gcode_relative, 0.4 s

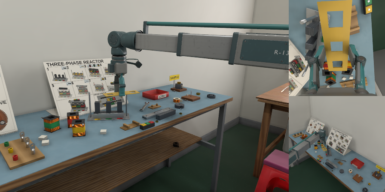R 797 215 152, 0 0 -100, -96 29 0, 51. Base. Camera 43 772 384, 70 -66 -26, -68 -73 1

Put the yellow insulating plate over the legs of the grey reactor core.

G91 G1 X76.4 Y2.0 Z-11.1 A0.0 B0.1 C-12.7 S38.0
